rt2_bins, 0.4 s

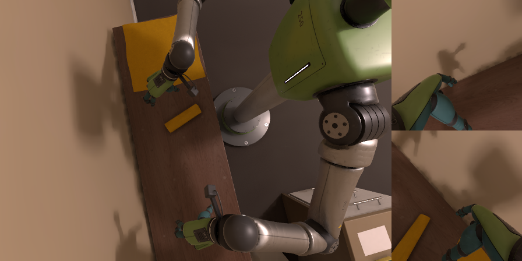R 520 3 190, 0 0 -100, 95 31 0, 96, tips 15 -10 123, 23 101 126, 6 105 125, -10 40 66, -21 39 60. L 470 434 274, 0 0 -100, -95 -30 0, 96, tips 15 12 123, 23 -106 124, 6 -106 125, -10 -40 67, -21 -39 60. Camera 427 224 885, -1 -10 -100, -99 17 -1

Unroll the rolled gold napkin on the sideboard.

0 95 141 89 128 128 136 61 128 135 127 129 121 127 128 119 128 128 128 128 128 128 129 128 128 128 128 128 128 0 128 128 128 128 128 128 128 128 128 128 127 127 128 127 128
